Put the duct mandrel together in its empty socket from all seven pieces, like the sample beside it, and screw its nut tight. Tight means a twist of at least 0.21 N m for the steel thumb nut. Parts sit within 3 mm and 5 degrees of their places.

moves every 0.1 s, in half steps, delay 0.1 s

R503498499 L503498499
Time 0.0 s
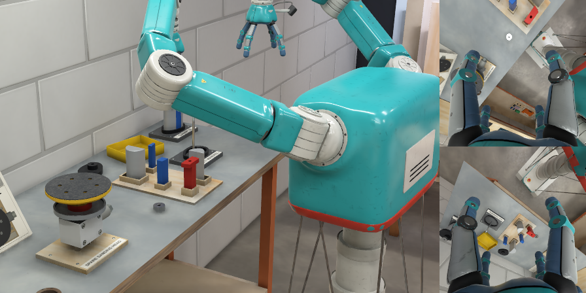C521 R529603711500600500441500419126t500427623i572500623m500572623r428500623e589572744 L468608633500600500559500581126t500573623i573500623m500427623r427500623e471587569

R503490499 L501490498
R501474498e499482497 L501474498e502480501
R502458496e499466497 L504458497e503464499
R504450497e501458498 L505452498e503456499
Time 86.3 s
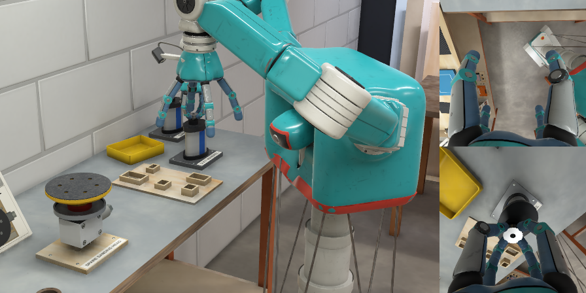C521 R480662742499600499573500432024t500481622i519500622m500519622r481500623e539570761 L490596535500600500473500596126t500573623i573500623m500427623r427500623e543575498

R504498502498606499500
R504498502499606497500
R504498502499608497500
R504498502500608500500e497496496
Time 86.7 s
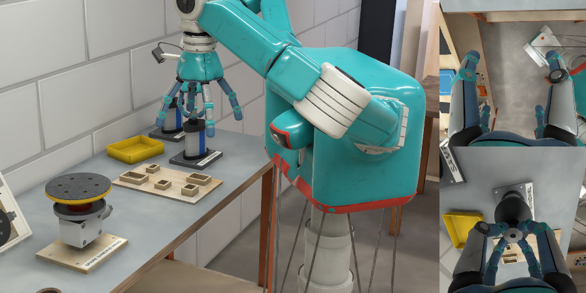C521 R481662742499600499500499400024t500482622i519500622m500519622r481500623e539569761 L490596535500600500473500596126t500573623i573500623m500427623r427500623e543575498

R504498502500606500500
R504498502500598500500
R502498501500562500500
R502498501498522499500
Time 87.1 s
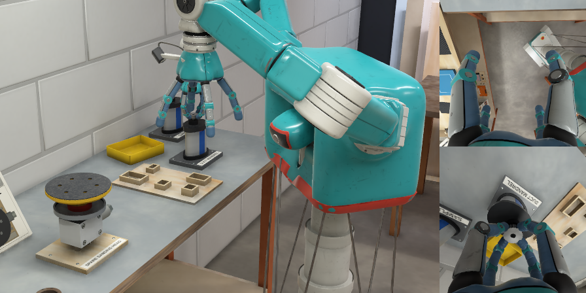C521 R481662741499600500429499430024t500482622i519500622m500519622r482500623e538568760 L490596535500600500473500596126t500573623i573500623m500427623r427500623e543575498

hold
R502498501500500500500
hold
hold
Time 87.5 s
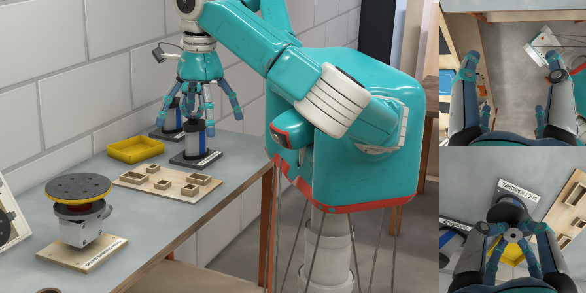C521 R481662741499600499422499437024t500482622i519500622m500519622r482500623e538568760 L490596535500600500473500596126t500573623i573500623m500427623r427500623e543575498

R504498502500498500500t500514493i479500489m501479489r522500488
R504498502500496500500t500499500i499500500m500499500r501500500
R502498501500492500500t500498500i501500500m500501500r499500500
R502500501500482500500t500497500i502500500m500502500r498500500
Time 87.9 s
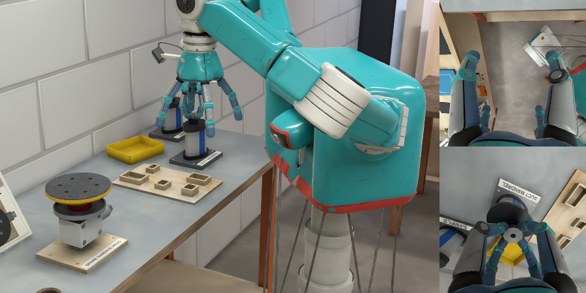C521 R481662741499600500423499436026t500481622i520500623m500520623r481500623e538568759 L490596535500600500473500596126t500573623i573500623m500427623r427500623e543575498

R502500501500448500500t500497500i503500500m500502500r497500500
R502498501500412500500t500495501i505500500m500504500r494500500
R502496501500396500500i505500500m500504500e505510507
R500496500499394502500i503500500
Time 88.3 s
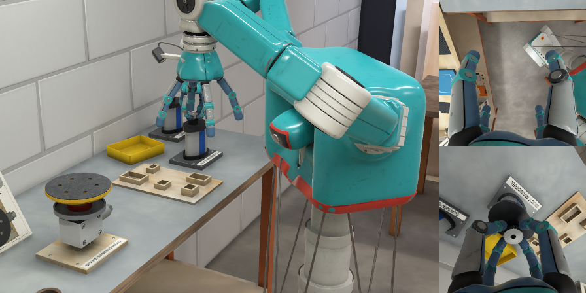C521 R481663742500600499453499412034t500477622i523500623m500524623r477500623e538568760 L490596535500600500473500596126t500573623i573500623m500427623r427500623e543575498

R500496500499392502500
R500496500502392501500t500499500
R500496500502394501500
R502496501500392500500e506510505
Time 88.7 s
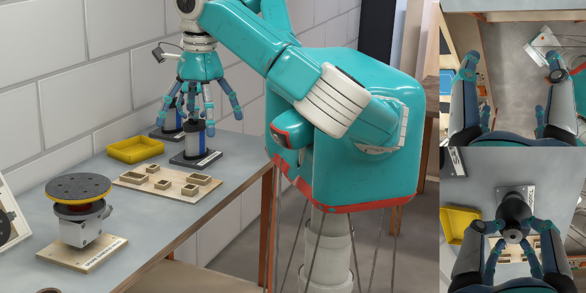C521 R481662742500600499532499405039t500474623i526500623m500527623r473500623e539570761 L490596535500600500473500596126t500573623i573500623m500427623r427500623e543575498

R503498499499392502500
R501498498499394502500
R500496500502392501500
R500496500502394501500
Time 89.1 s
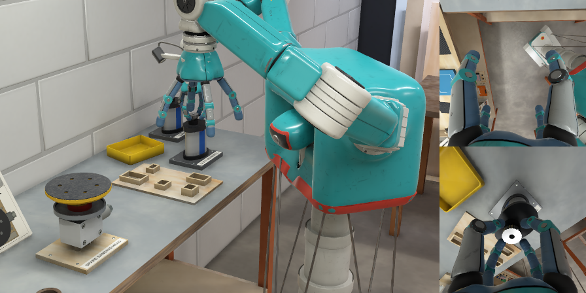C521 R481663742500600499591500459040t500474623i526500623m500527623r473500623e540572762 L490596535500600500473500596126t500573623i573500623m500427623r427500623e543576498

R502496501500392500500
R502496501500392500500
R502498501500394500500e504510506
R500498500500392500500
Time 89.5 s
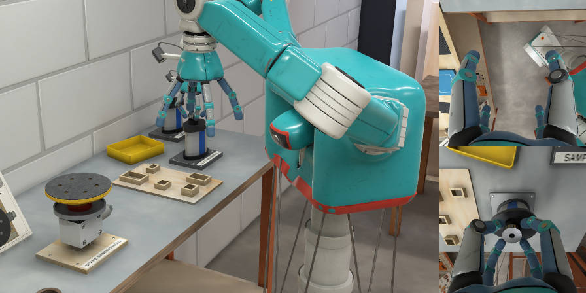C521 R480662742500600500592500538040t500474623i526500623m500527623r473500623e540572762 L490596535500600500473500596126t500573623i573500623m500427623r427500623e543576498

R500496500499394502500
R502496501499394502500
R502498501500394500500
R502498501502392501500
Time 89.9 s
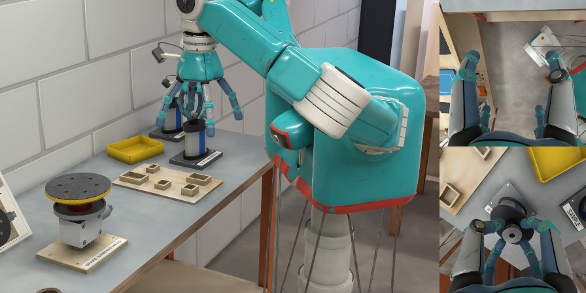C521 R480662742500600499535501593040t500474623i526500623m500527623r473500623e541573763 L490596535500600500473500596126t500573623i573500623m500427623r427500623e543576498

R500496500500394500500e504510506
R500496500500392500500
R502498501499392502500
R502498501500394500500
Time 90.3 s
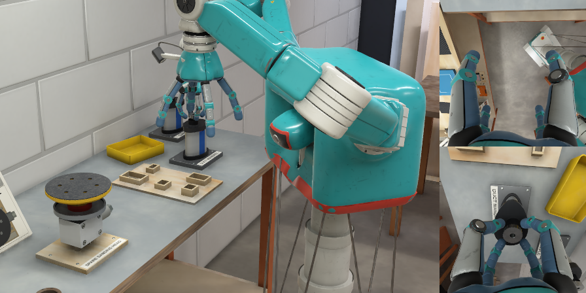C521 R480662741500600500455500589040t500474623i526500623m500527623r473500623e541575764 L490596535500600500473500596126t500573623i573500623m500427623r427500623e543575498

R500496500502392501500
R500496500501394503500
R503496499500394500500
R503496499500400500500
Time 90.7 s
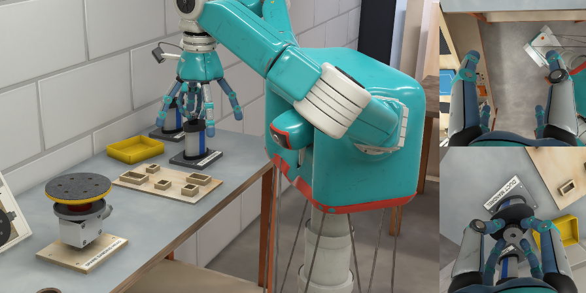C521 R480663741499600500404499529040t500474623i526500623m500527623r473500623e541575764 L490596535500600500473500596126t500573623i573500623m500427623r427500623e543575498

R500498500500440500500e502510505
R500498500500480500500
hold
R502496501
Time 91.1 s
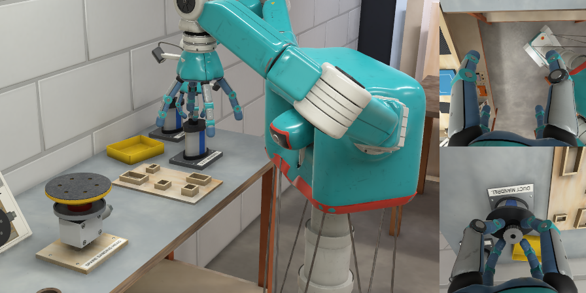C521 R481663741499600499402499481040t500474623i526500623m500527623r473500623e541577765 L490596535500600500473500596126t500573623i573500623m500427623r427500623e543575498

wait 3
Rt500505500i495500500m500495500r505500500
R500496500500502500500
R500496500500508500500t500505500i495500500m500495500r505500500
R500496500500518500500t500505500i495500500m500495500r506500500
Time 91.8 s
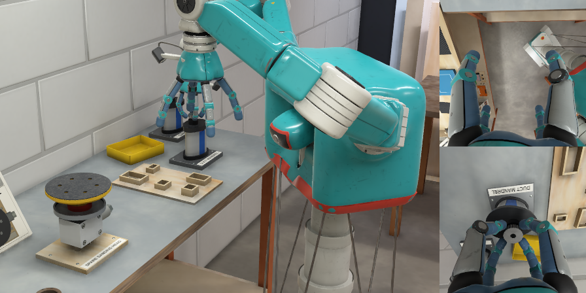C521 R480662741499600500401499483032t500478623i523500623m500523623r477500623e541576765 L490596535500600500473500596126t500573623i573500623m500427623r427500623e543575498

R502496501500552500500t500505500i495500500m500495500r505500500
R502496501500588500500t500500499i499500500m500499500r506500500
R500498500500604500500t500506497i490500496m500491496r509500496
R500498500500608500500t500517491i475500486m500476487r523500487
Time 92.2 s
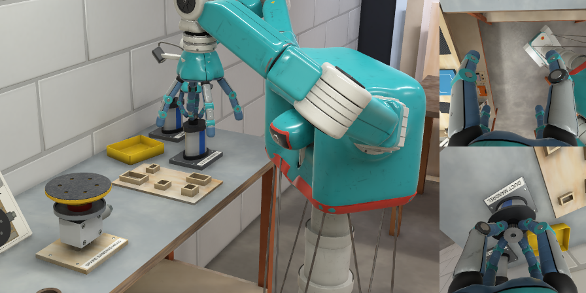C521 R480662741499600500405500531029t500479623i522500624m500522624r480500624e541576764 L490596535500600500473500596126t500573623i573500623m500427623r427500623e543575498

R500498500498606499500t500526485i465500476m500466477r533500476
R500496500498606499500t500521489i471500482m500472483r528500482
R500496500500606500500t500520489e500500500
R499496502500606500500r527500483
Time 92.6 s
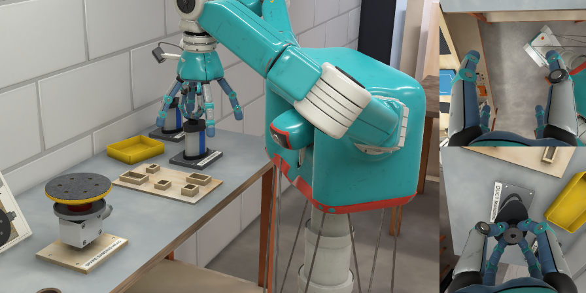C521 R480663741500600499457501590025t500481623i520500623m500519623r482500623e540574764 L490596535500600500473500596126t500573623i573500623m500427623r427500623e543575498

R499496502500608500500t500522486i468500479m500470480r530500479
R499496502500608500500t500521488i470500481m500471482r529500481
R499496502500606500500t500524486i467500478m500468479r532500478
R501496503500608500500t500526484i464500474m500466475r535500474e501498498
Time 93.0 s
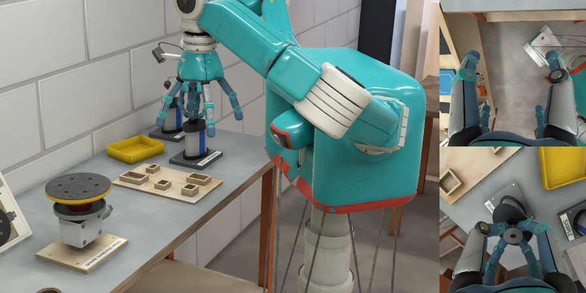C521 R480663741500600499537501593025t500481623i520500623m500519622r481500623e540574763 L490596535500600500473500596126t500573623i573500623m500427623r427500623e543575498

R501496503500608500500t500527482i463500472m500464473r536500472
R501496503500608500500
R501496503501606498500
R501496503501608498500
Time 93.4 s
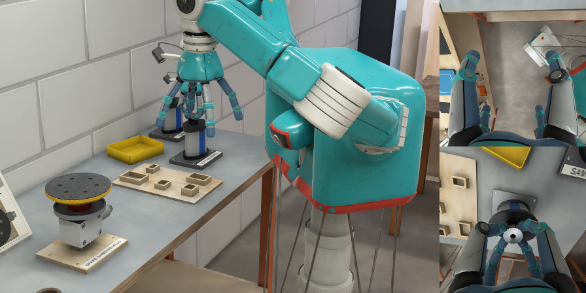C521 R480663742500600499593501537024t500482622i519500623m500519622r482500623e540573763 L490596535500600500473500596126t500573623i573500623m500427623r427500623e543575498

R501496503500608500500e501498498
R504496502500608500500
R504494502500608500500
R504496502498608499500
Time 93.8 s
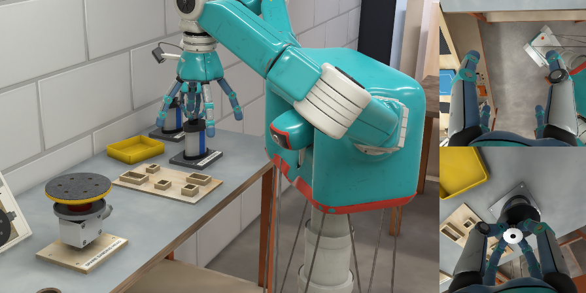C521 R480663742499600499591500458024t500482622i519500623m500519622r482500623e539572762 L490596535500600500473500596126t500573623i573500623m500427623r427500623e543576498

R504496502498608499500
R504494502501606498500t500524485i466500476m500467477r534500475e498498499
R504496502501608498500t500525484i465500474m500466475r535500474
R504496502500608500500t500526483i463500472m500464473r536500472
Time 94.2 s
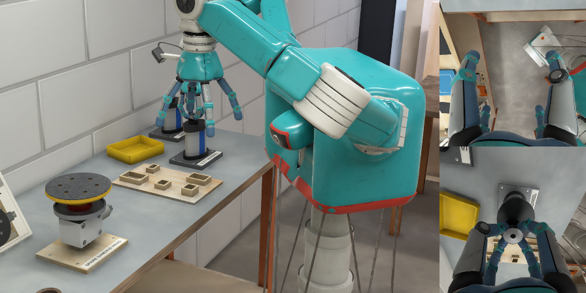C521 R480663742500600499531500405024t500482622i519500623m500519622r482500623e539571761 L490596535500600500473500596126t500573623i573500623m500427623r427500623e543575498

R504494502498606499500
R502496501498606499500
R502496501500608500500e499496497
R502494501500600500500
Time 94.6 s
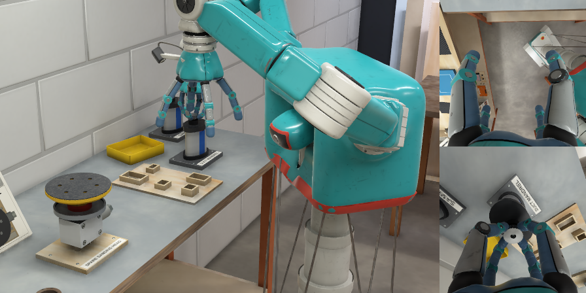C521 R481663742499600499452499412024t500482622i519500623m500519622r482500623e538569760 L490596535500600500473500596126t500573623i573500623m500427623r427500623e543575498

R502496501500562500500t500521488i469500480m501470481r530500480
Rt500519490i472500483m501473484r527500483
Rt500521487i469500479m501470480r530500479
R502496501498500499500t500519490i472500483m501473484r527500483
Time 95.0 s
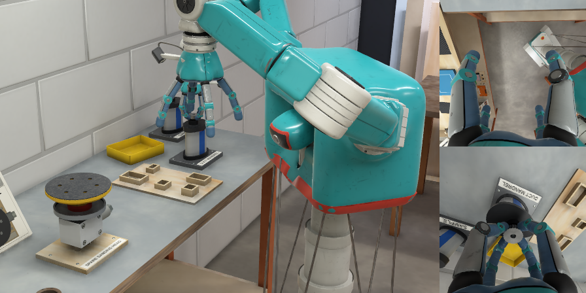C521 R481663742499600500423499436025t500481622i520500623m500520623r482500623e538568760 L490596535500600500473500596126t500573623i573500623m500427623r427500623e543576498

Rm501473484
R502496501500500500500m501473484
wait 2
Rt500510495i484500493m500485493r515500493
R502496501500498500500t500500499i499500500m500499500r501500500
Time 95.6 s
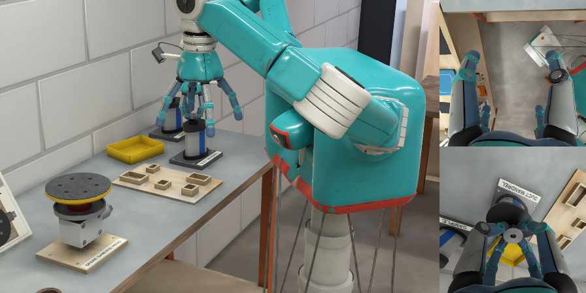C521 R481663741499600499423499437025t500481623i520500623m500520623r481500623e538568760 L490596535500600500473500596126t500573623i573500623m500427623r427500623e543576498

R502496501500492500500t500498500i501500500m500501500r499500500
R502496501500482500500t500497500i502500500m500502500r498500500
R502496501500448500500t500497500i503500499m500503499r497500499
R503496499500412500500t500495500i505500499m500505499r494500499
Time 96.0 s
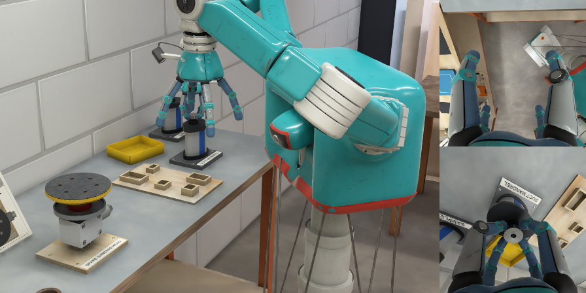C521 R481663742500600499431499428031t500478623i522500624m500522623r479500623e538568760 L490596535500600500473500596126t500573623i573500623m500427623r427500623e543576498

R503498499499396502500m500505500r495500500
R500498500499392502500i503500500m500503500
R500496500502394501500e504510509
R502496501502394501500
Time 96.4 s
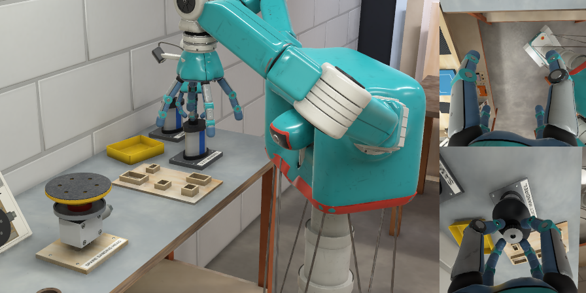C521 R481663742500600499502499400039t500474623i526500623m500527623r474500623e538569760 L490596535500600500473500596126t500573623i573500623m500427623r427500623e543576498

R500496500500392500500r499500500
R500496500500392500500
R500496500499394502500
R502498501499394502500
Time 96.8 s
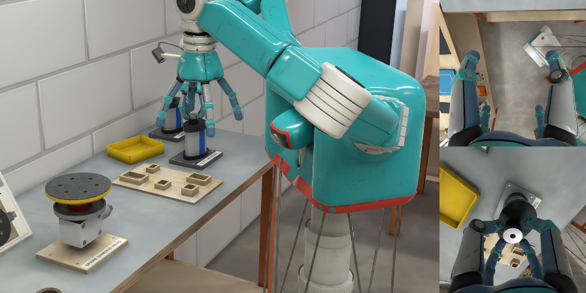C521 R480663742500600499575499434040t500474623i527500623m500527623r473500623e539571762 L490596535500600500473500596126t500573623i573500623m500427623r427500623e543575498

R503498499502394501500e504510505
R503496499502392501500
R502496501500392500500
R500496500500392500500
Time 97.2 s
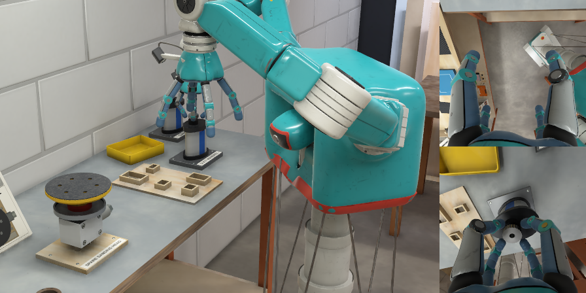C521 R480663742500600499600500509040t500474623i527500623m500527623r473500623e540572762 L490596535500600500473500596126t500573623i573500623m500427623r427500623e543576498

R500496500499394502500
R502496501499394502500
R502496501502392501500
R500498500502394501500e501510507
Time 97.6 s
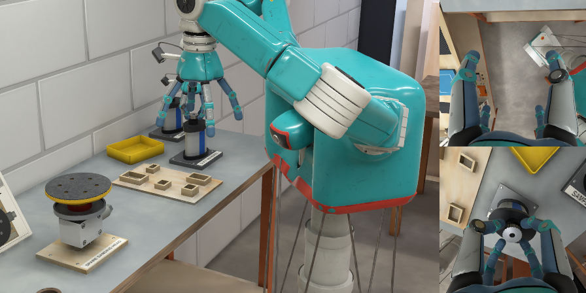C521 R480662742500600499561501579040t500474623i527500623m500527623r473500623e540573763 L490596535500600500473500596126t500573623i573500623m500427623r427500623e543576498

R500498500500394500500
R502496501500394500500
R502496501500392500500
R502496501500392500500
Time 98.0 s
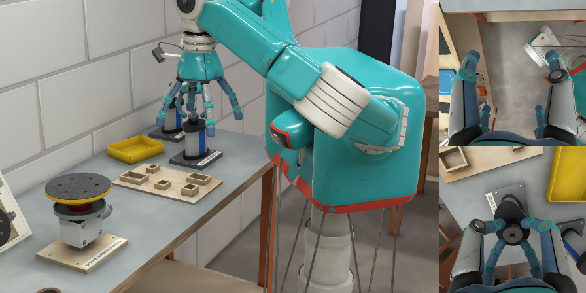C521 R480662742500600500485500599040t500474623i527500623m500527623r473500623e541574764 L490596535500600500473500596126t500573623i573500623m500427623r427500623e543575498

R500498500500392500500
R500496500499392502500e503508504
R500496500499392502500
R502496501502392501500
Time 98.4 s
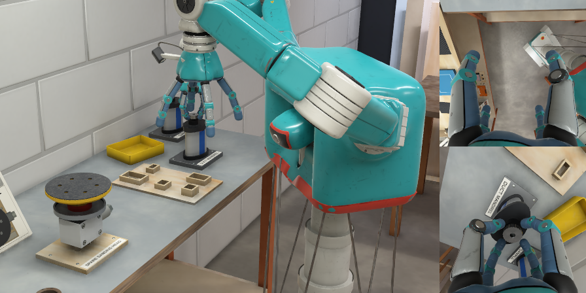C521 R480662741499600499417500556040t500474623i527500623m500527623r473500623e541575764 L490596535500600500473500596126t500573623i573500623m500427623r427500623e543575498

R502498501502392501500
R500496500500400500500
R502496501500438500500
R503496499500480500500
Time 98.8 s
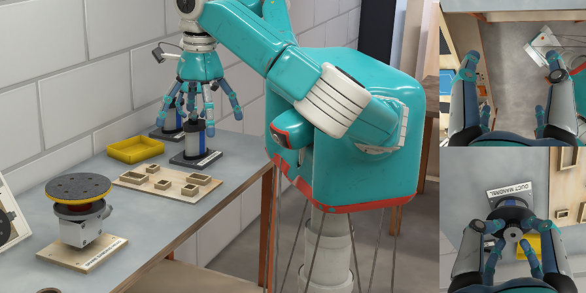C521 R480662741499600500401499485040t500474623i527500623m500527623r473500623e541575764 L490596535500600500473500596126t500573623i573500623m500427623r427500623e543575498

hold
hold
R500498500
hold
hold
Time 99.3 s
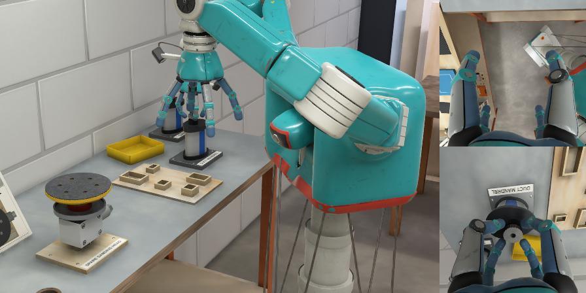C521 R481662741499600500402499481040t500474623i527500623m500527623r473500623e541575764 L490596535500600500473500596126t500573623i573500623m500427623r427500623e543575498

hold
Rt500504500i496500500m500496500r505500500
R502496501500502500500
R502496501500508500500t500504500i496500500r505500500
R502496501500518500500t500504500i496500500m500496500r505500500e504506502
R500496500500552500500t500504500i496500500m500496500r505500500
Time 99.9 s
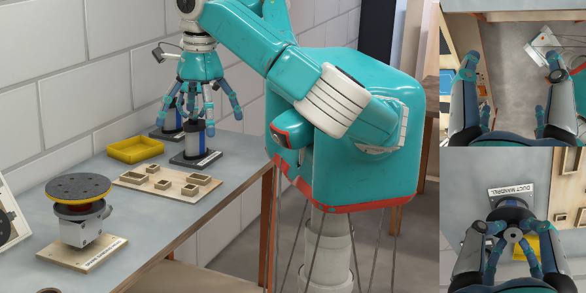C521 R481662741500600500401499484033t500478623i523500623m500524623r477500623e541575764 L490596535500600500473500596126t500573623i573500623m500427623r427500623e543575498

R500496500500588500500t500504500i496500500r505500500
R500496500500604500500t500505498i492500497m500493498r508500497
R500498500500606500500t500515492i477500488m500479489r523500487
R500498500500608500500t500525484i465500476m500467477r535500475
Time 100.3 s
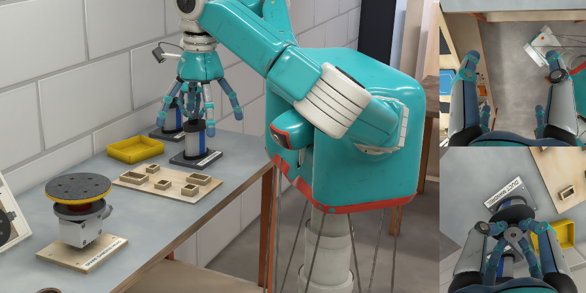C521 R480662741500600500408500540029t500480623i522500624m500522623r480500624e541575764 L490596535500600500473500596126t500573623i573500623m500427623r427500623e543575498

R500496500500608500500t500526482i463500472m500465473r536500471e500500500
R500496500500608500500i464500473m500466475r536500472
R500494500500606500500i465500474r535500473
R499494502500606500500t500525484m500466476
